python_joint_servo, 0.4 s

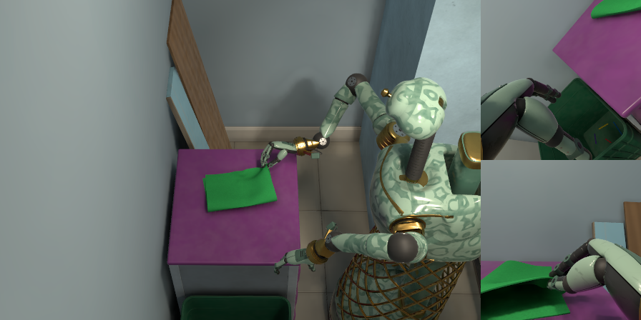R joints 111 70 30 123 -48 49 2, 458 -198 798, 62 60 -50, 77 -39 50, 0, tips 12 31 106, 17 43 106, 5 41 107. L joints 166 30 11 135 77 28 -92, 374 190 827, 0 0 -100, -100 0 0, 81, tips 13 10 103, 18 -89 104, 3 -90 105. Torso joints 512. Camera 472 1036 2456, 3 -60 -80, -100 -2 -2
right.servo_j([1.934, 1.216, 0.523, 2.143, -0.845, 0.860, 0.033])
right.gripper.move(0.000)
right.move_thumb(0.012, 0.031, 0.106)
right.move_index(0.017, 0.043, 0.106)
right.move_middle(0.005, 0.041, 0.107)
left.servo_j([2.903, 0.525, 0.191, 2.355, 1.339, 0.491, -1.609])
left.gripper.move(0.081)
left.move_thumb(0.013, 0.010, 0.103)
left.move_index(0.018, -0.089, 0.104)
left.move_middle(0.003, -0.090, 0.105)
torso.move(0.512)

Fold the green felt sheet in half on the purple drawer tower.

right.servo_j([1.929, 1.130, 0.465, 2.180, -0.821, 1.009, -0.258])
right.move_thumb(0.015, 0.058, 0.094)
right.move_index(0.016, 0.027, 0.098)
right.move_middle(0.004, 0.031, 0.101)
